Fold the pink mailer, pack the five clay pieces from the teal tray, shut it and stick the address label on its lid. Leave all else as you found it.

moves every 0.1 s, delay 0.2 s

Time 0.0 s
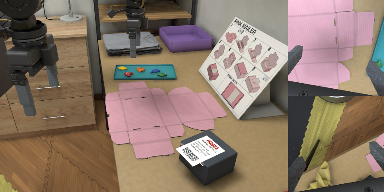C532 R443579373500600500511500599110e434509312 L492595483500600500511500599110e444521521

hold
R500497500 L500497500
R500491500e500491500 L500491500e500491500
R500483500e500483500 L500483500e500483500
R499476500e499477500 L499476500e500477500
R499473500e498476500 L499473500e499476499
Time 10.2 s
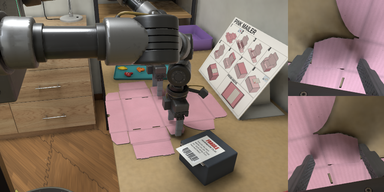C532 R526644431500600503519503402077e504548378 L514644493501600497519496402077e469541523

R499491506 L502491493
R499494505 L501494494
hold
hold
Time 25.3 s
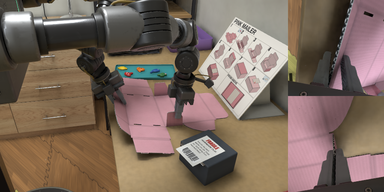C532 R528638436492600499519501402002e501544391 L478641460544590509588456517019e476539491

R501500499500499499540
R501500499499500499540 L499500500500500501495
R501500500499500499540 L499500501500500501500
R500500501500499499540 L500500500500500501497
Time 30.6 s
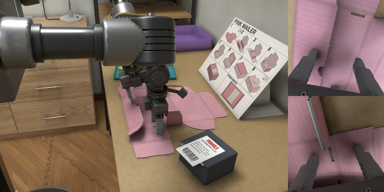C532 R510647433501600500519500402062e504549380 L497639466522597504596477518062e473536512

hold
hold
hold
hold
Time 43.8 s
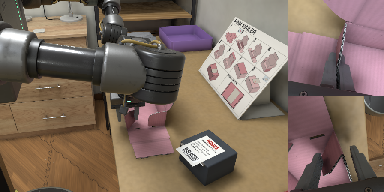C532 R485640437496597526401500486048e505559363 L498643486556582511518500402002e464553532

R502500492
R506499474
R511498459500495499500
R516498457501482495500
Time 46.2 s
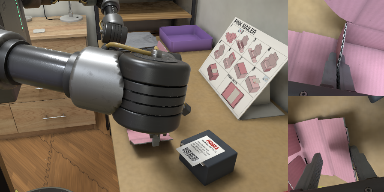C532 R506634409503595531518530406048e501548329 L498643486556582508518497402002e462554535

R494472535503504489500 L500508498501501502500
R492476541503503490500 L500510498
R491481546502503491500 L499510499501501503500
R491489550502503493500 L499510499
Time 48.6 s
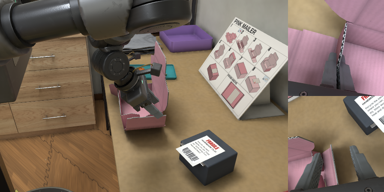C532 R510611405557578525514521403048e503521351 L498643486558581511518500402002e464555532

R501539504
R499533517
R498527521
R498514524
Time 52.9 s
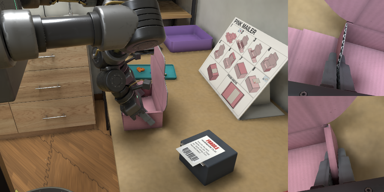C532 R507642434560580508514500401009e498546398 L498643485558581511518500402002e463555532

hold
hold
hold
hold
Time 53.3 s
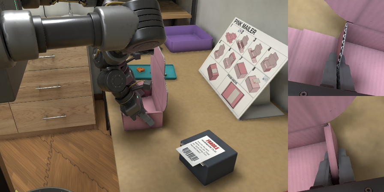C532 R506642434559580508514500401010e499546397 L498643485558581510518500402002e463555532

R503505500500500498526
R503499500
R503496500
hold
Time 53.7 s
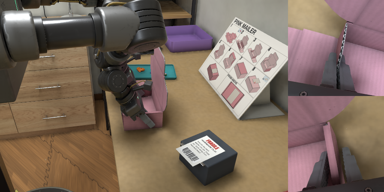C532 R506643434558581507513500401031e499546397 L498643485558581510518500402002e463555532

R501499501
hold
hold
hold
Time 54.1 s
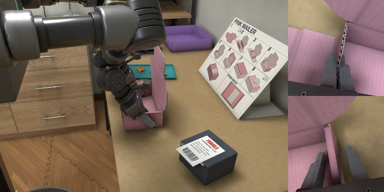C532 R507641434560580508514500401035e498545398 L498643485557581510518500402002e463555532

hold
R503502500
hold
hold
R501501501
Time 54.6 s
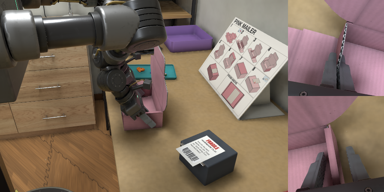C532 R507641434560580508514499401035e498545398 L498643485557581510518500402002e463555532

hold
hold
R501501500500500501465 L499508500500500503540
L499508500500500503540
L501506500499500503540
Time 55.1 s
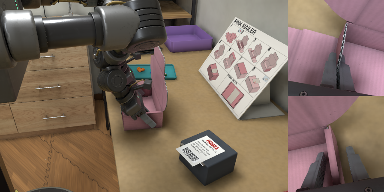C532 R507642434560580508513500401035e498546398 L498643485557581510518500402002e464555532

L500500500499500502540
L499499500500500501527
R499500500
hold
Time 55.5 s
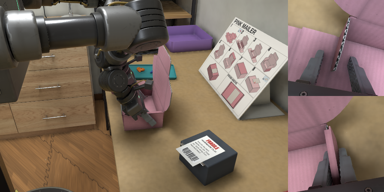C532 R508642434559580508513500401009e499545397 L498645485555583510518500402050e463556533

hold
hold
hold
R500501500 L495491499e503492498
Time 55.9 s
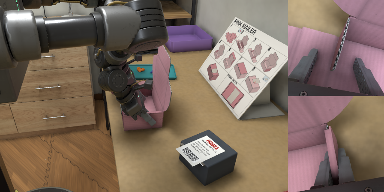C532 R507642434559580508513500401009e499545397 L498645485555583510518500402062e463555532

R500503500 L487476497e509476492
R502503498500499499500 L480463496e513456480
R505502494500498499500 L477459495499499500500e515442471
R508501490500497499500 L475467496496491503500e512444468
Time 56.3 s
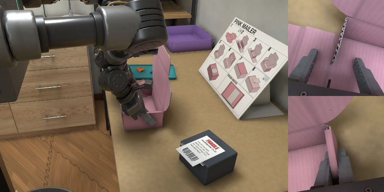C532 R507642434559580508514500401009e499545397 L494639485555583510518500402062e465551531

R512501488500496499500 L473481496490479508500e506461478
R512501489500496499500 L471492496485469512500e500477493
R511501491500497499500 L469497496482465513500e496487505
R507501494500498499500 L470499495482465513500e493492515
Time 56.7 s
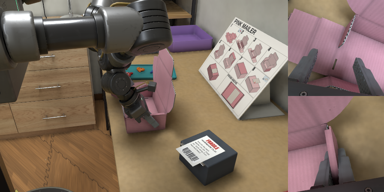C532 R511642430559580511518500402009e501545392 L484627483548587511536492407062e469531520

R504503497 L470500494481465513500e490496521
L470500493481465513500
L471499493481465513500e484507533
L472499492481466513500
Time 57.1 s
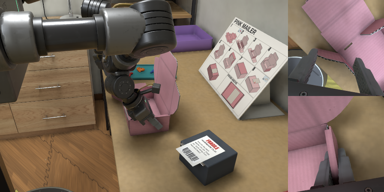C532 R513642429559580512520500402009e502544386 L471627481527596505578481440062e467527525

L472498492482466513500
L472498492482465513500
L473498491482466512500
L479509493485473510500
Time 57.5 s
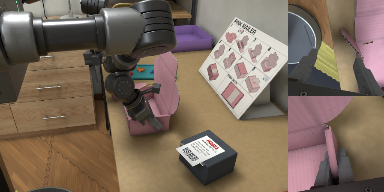C532 R513642428559580512520500402009e502544386 L459626478511599489599488489062e460530538

L489528498
L502539503
L513537507500500500500
L522525511e492517508
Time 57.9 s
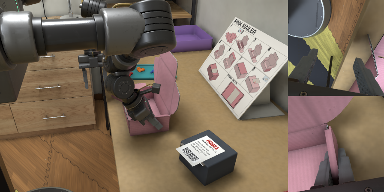C532 R513642428559580512520500402009e503544386 L452633476505597475598500520062e452540550

L529511514e493502507
R501504499500500500500 L534502514e496494505
L537501511e500495500
L538500504e506496495
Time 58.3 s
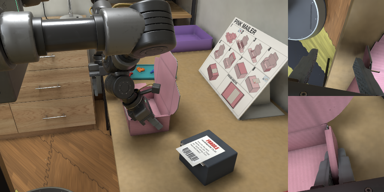C532 R513642428559580512520500402009e503544386 L462641481506597475598500521062e449548553

R500504500500499500500 L537500494e513498487
L530500483e519499479
L522499473e522499474
L509498468500498500500
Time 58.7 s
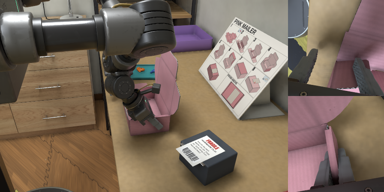C532 R513642428559580512519500402009e502544386 L476641481505597475598500520062e451547550

L497497468500496500500
L492497477
L494498489
L498499497
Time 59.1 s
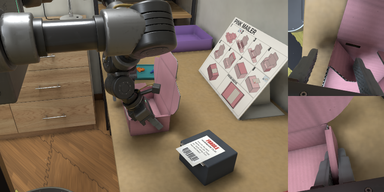C532 R513642428559580513521500402009e503544386 L479641469506597475597500524062e459547540

hold
hold
L501501500500499500460
L501501500500499500460
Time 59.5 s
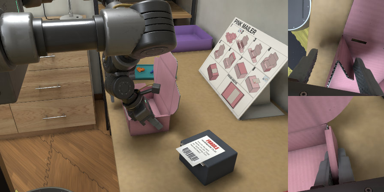C532 R513642428559580513521500402009e503544386 L478640467506597475597500524062e461547538

L501500500500500500460
L500500500500501500460
L500500500500500500460
hold
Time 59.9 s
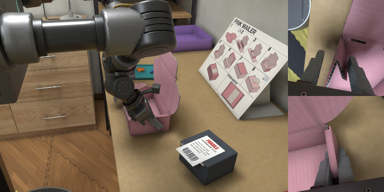C532 R513642428559580513521500402009e503544386 L478640467507597475597500525034e461547538

hold
hold
hold
hold
L499500500500501501540
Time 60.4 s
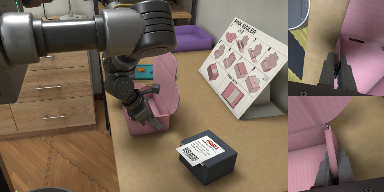C532 R513642429559580513521501402009e503544385 L478640467508597475597499525007e461547538

L499500500500501501540
L499500500500501501540
L500500500499500501532
hold
hold
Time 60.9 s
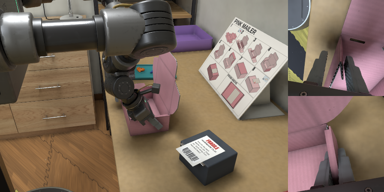C532 R513642429559580513521500402009e503544386 L478640467507597475597499524037e461547538

hold
hold
L498500509
L494499528500501500500
